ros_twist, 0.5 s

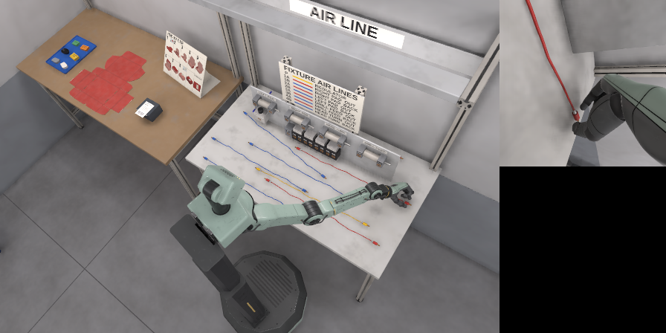R 828 -355 24, 14 -70 -70, 98 20 0, 19, tips 19 30 149, 20 82 150, 8 52 90, -13 49 80. Base. Camera -129 -599 1925, 24 46 -86, 73 -67 -15

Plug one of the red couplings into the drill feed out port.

twist: {linear: {x: 0.000, y: 0.001, z: -0.010}, angular: {x: 0.00, y: 0.00, z: 0.00}}
gripper: {position: 0.018}
thumb: {thumb_x: 0.000, thumb_y: 0.000, thumb_z: 0.000}
index: {index_x: 0.000, index_y: 0.000, index_z: 0.000}
middle: {middle_x: 0.000, middle_y: 0.000, middle_z: 0.000}
ring: {ring_x: 0.000, ring_y: 0.000, ring_z: 0.000}
cmd_vel: {linear: {x: 0.000, y: 0.000}, angular: {z: 0.000}}
